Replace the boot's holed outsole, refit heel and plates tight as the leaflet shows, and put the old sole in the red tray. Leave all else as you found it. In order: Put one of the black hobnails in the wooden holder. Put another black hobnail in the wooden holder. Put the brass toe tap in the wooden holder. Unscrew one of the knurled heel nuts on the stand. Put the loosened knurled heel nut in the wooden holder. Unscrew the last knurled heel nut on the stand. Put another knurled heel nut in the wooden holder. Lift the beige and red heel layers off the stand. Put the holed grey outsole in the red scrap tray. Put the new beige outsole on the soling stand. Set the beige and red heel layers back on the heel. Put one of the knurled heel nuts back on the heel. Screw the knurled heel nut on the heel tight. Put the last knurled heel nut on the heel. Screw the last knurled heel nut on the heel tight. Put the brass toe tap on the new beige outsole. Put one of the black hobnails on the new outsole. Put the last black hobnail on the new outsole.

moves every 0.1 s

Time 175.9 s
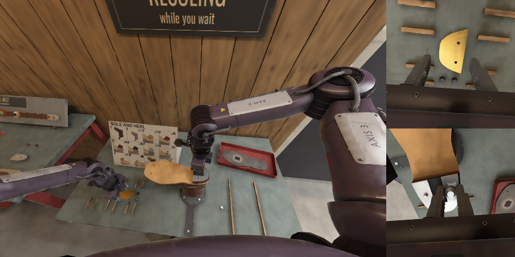C546 R506633317500600500533500595017e574536312 L404688307500600500509500600062e376563264

R502499499500545500500
R501499499500536500500e499505501
R501499499500524500500
R501499499500514500515
R501499499500508500510
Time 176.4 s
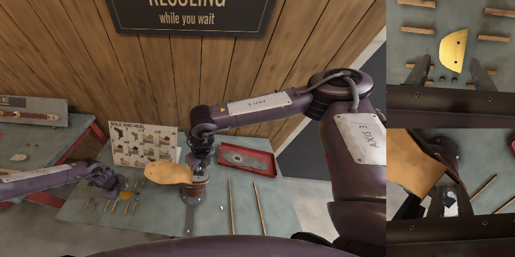C546 R506633317500600500580500560017e574537312 L404688306500600500509500600062e376563263

R501499499500502500500
R501500499500486500500
R501500499500469500500
R502499499500457500500e495490499
R502499498500449500500
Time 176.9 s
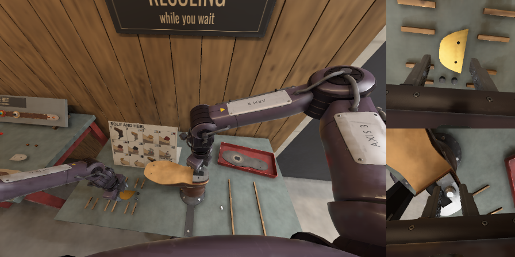C546 R506633317500600500552500585027e574535312 L404688306500600500509500600062e376563263

R501499498500446500500e494486498
R501500498500446500500
R501500499500446500500
R501499499500447500500e494488498
R501499499500447501500
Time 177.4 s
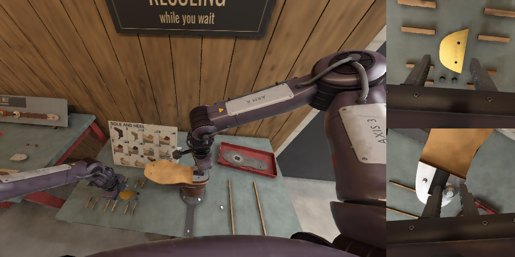C546 R506633317500600500453500588027e571528311 L404688306500600500509500600062e376563263

R501499499500446501500e493487497
R502499499500446500500
R501499499500446500500
R501500499500446500500e491488496
R501500499501446500500
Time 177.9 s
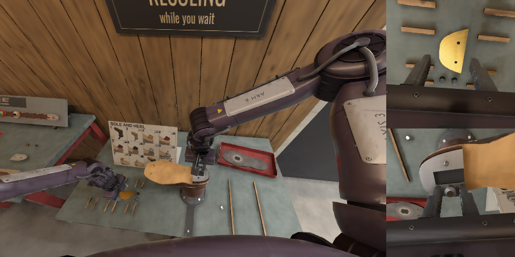C546 R506633317500600500400500504027e567521309 L404688306500600500509500600062e376563263

R501499499500446500500e491487496
R501499499500447500500
R501499499500447501500
R502500498500446500500e497498499
R502500499500446500500e500502501
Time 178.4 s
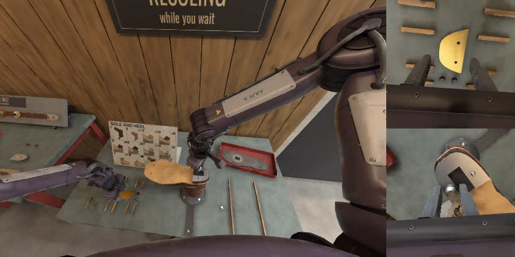C546 R506633317500600500446501416027e563515307 L404688307500600500509500600062e377563263

R501500499499446500500e499501501
R501499499500447500500e499501501
R501499499500446500500e498500500
R501499499500446500500e499501500
R501499499500446500500e498500500
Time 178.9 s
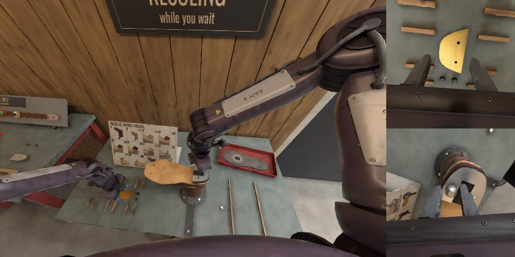C546 R506633317500600500545500411027e563515307 L404688306500600500509500600062e376563263

R501500499500447500500
R501500499500448500500
R501499499500453500500
R501499499500461500473
R501499499500475500500
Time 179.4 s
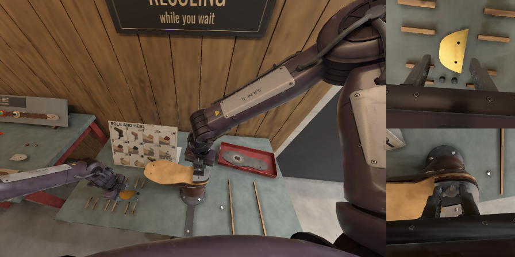C546 R506633317500600500598500482027e559511304 L404688307500600500509500600062e376563263

R502500499500488500500
R502500499500496500500
hold
hold
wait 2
R501499499500514500500
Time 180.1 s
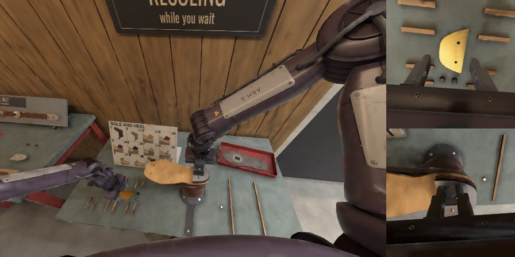C546 R506633317500600500600500493017e559510304 L404688307500600500509500600062e376563264

R501499499500530500500
R501499499500543500500
R501499499500550501500e508512506
R501499499500553501500
R501499499500554500500
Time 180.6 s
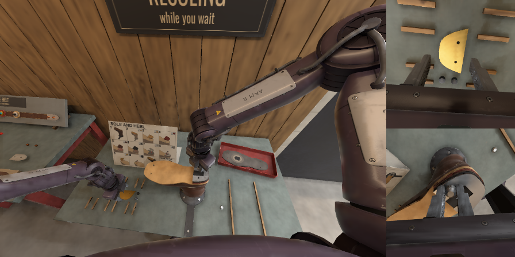C546 R506633317500600500563500422017e564516307 L404688307500600500509500600062e376563263

R501499499500554500500
R501499499500554500500
R501499500501554500500e506512504
R501499500501554500500
R501499500501553500500
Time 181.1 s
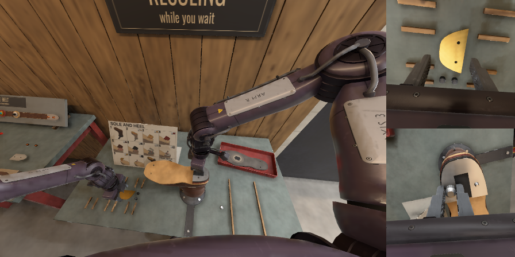C546 R506633317500600500465500406017e568523310 L404688306500600500509500600062e376563263

R501499500501553500500
R501499500501554500500e504510503
R501499500501554500500
R501499500501554500500
R501499500500554500500
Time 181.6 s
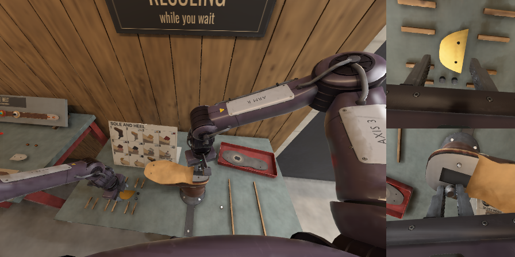C546 R506633317500600500404500473017e572530311 L404688307500600500509500600062e376563263

R501499500500554500500e502510502
R501499500501553500500
R501499500501553500500
R501499500500554500500e500504501
R501499500500554500500e497497500
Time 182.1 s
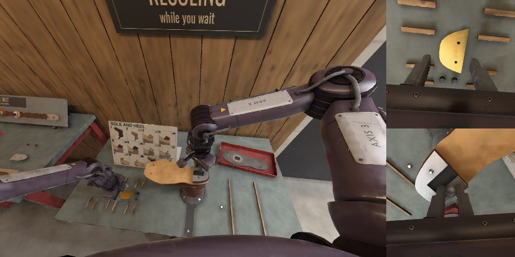C546 R506633317500600500435500576017e574536312 L404688307500600500509500600062e376563263

R501499500500554500500
R501499500500554500500e498499500
R501499500500553500500
R501499500500554500500e498502501
R501499500500553500500e496495500
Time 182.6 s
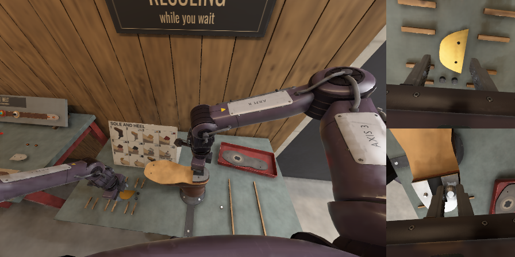C546 R506633317500600500533500594017e574536312 L404688307500600500509500600062e376563264

R501499499500545500500
R501499499500536500500
R501499499500524500500
R501499499500514500515
R501499499500507500510e498498500
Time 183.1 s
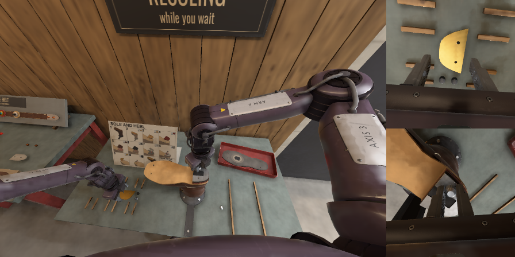C546 R506633317500600500579500561017e574538312 L404688307500600500509500600062e376563263

hold
R501500499500486500500
R502500499500469500500
R502499499500456500500
R501499498500449500500e494488499
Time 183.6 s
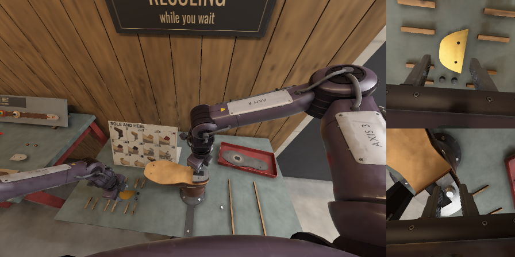C546 R506633317500600500551500586027e574535312 L404688306500600500509500600062e376563263

R501500498500447500500
R500500498500446500500e493489499
R501500499500446500500
R502499499500446500500e493486497
R501499499500446500500
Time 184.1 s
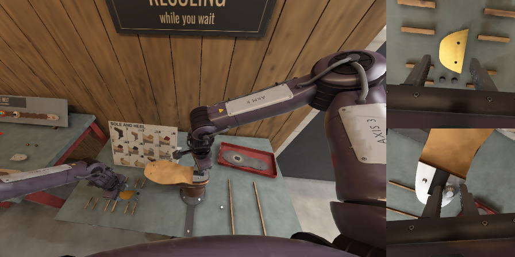C546 R506633317500600500452500588027e570528311 L404688306500600500509500600062e376563263

R501499499500447500500
R501499499500447501500e493488497
R501499499500446501500
R501499499500446500500
R501500499500446500500e489487496
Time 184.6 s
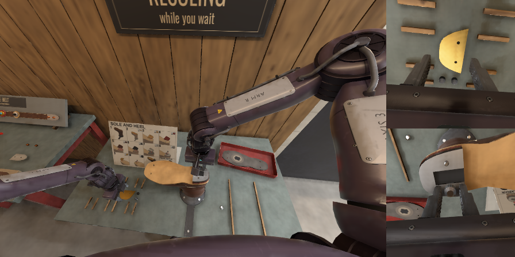C546 R506633317500600500401500514027e567521309 L404688307500600500509500600062e376563263

R501500499500446500500
R501499499500446500500
R502499499500447501500
R502499499500447501500e498497498
R501499499500446500500e501504502
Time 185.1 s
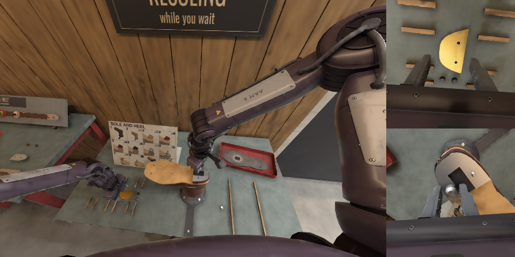C546 R506633317500600500446500416027e563515307 L404688307500600500509500600062e377563263

R501500499500446500500
R501500499500446500500e499502501
R501499498500446500500
R501499499500447500500e500502501
R501499499500447500500
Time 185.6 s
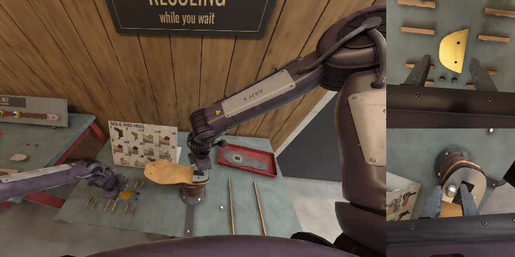C546 R506633317500600500545500411027e563515307 L404688307500600500509500600062e376563263

R501500499500446500500e500503502
R501500499500447500500
R501500499499453500500
R501499499500461500473
R501499499500475500500
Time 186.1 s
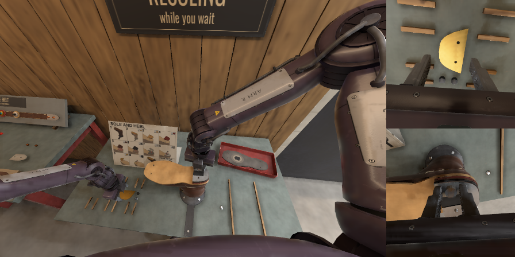C546 R506633317500600500598500482027e561513306 L404688307500600500509500600062e376563263

R501499498500488500500
R501499499
hold
hold
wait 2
R501499500500511501500
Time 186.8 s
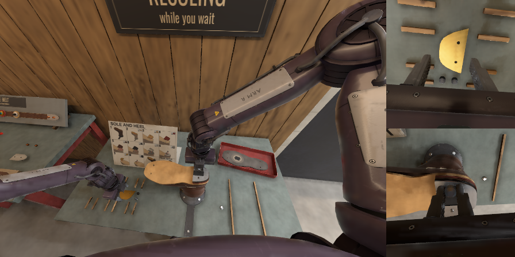C546 R506633317500600500600500493017e560512305 L404688307500600500509500600062e376563263

R501499500500523501500
R501499500500537500500
R501499500501548500500
R501499499501553500500
R501499499500554500500
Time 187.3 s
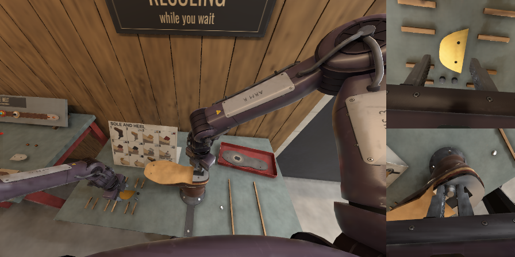C546 R506633317500600500568500427017e565518308 L404688307500600500509500600062e376563263

R501499499500554500500e506511504
R501499500501554500500
R501499500501554500500
R501499500501554500500
R501499500501554501500
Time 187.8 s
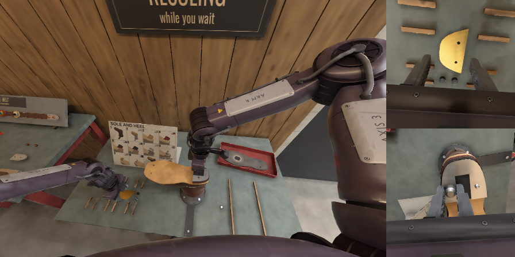C546 R506633317500600500471500404017e569525310 L404688307500600500509500600062e376563263

R501499500501554500500
R501499500500554500500e504511503
R501499500501554500500
R501499500501554500500
R501499500500554500500
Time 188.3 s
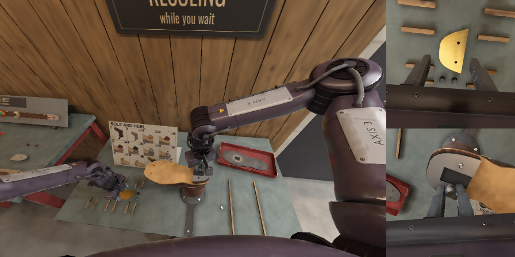C546 R506634317500600500406500466017e573533312 L404688307500600500509500600062e377563264

R501499500500554500500e502509501
R501499500501553500500
R501499500501553500500e499500500
R501499499500554500500
R500499498500555500500e498502501
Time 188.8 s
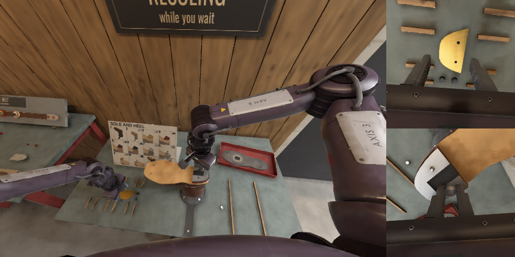C546 R506633318500600500423500563017e574536312 L404688307500600500509500600062e376563263

R500499499500555500500e497496500
R500499499500554500500
R500499499500553500500e499502501
R500499500500543500500e498495500
R501500500500530501500
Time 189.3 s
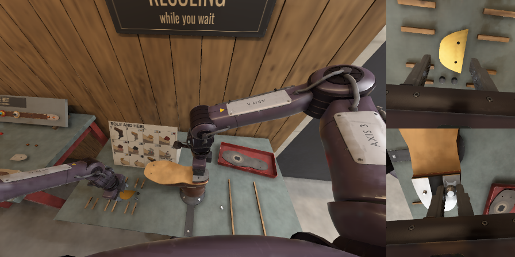C546 R506633317500600500518500598017e573535312 L404688307500600500509500600062e376563264

R501500500501516500500
hold
hold
R501500499500508500500
R502500499500517500500
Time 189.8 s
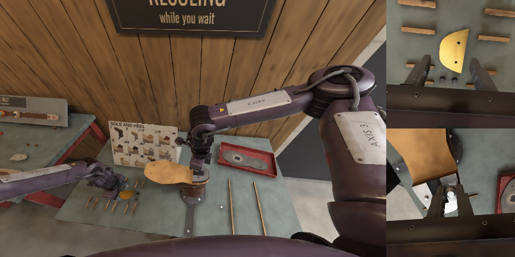C546 R506633317500600500535500594017e573536312 L404688307500600500509500600062e376563264

R502500499500532501500e499497499
R501500499500544500500e498495500
R501499499500537500500
R501499499500522500500
R501499499500510500500
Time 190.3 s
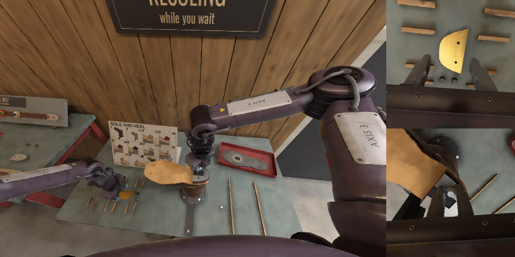C546 R506633317500600500579500561017e574536312 L404688307500600500509500600062e376563263

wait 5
R502499498
hold
hold
R502499498500501500518
hold
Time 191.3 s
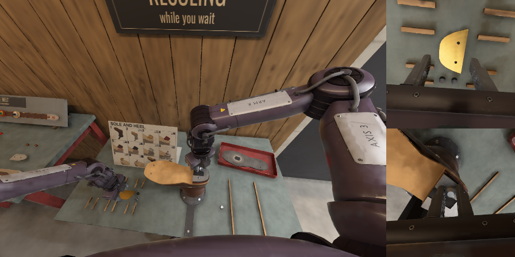C546 R506633317500600500583500556017e574536312 L404688306500600500509500600062e376563263

hold
hold
hold
hold
R501494499
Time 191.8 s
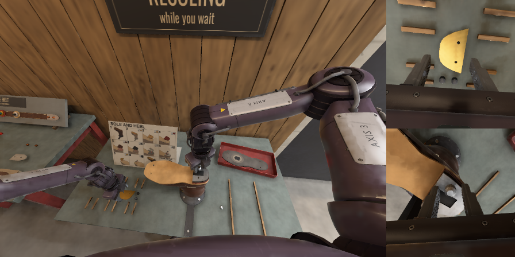C546 R506633317500600500583500556035e574536312 L404688307500600500509500600062e376563263

R502483498
R506479495501494500500e506485495
R511483491501485500500e507477492
R517490485500475500500e511477490
R524495480499467500500e518486489
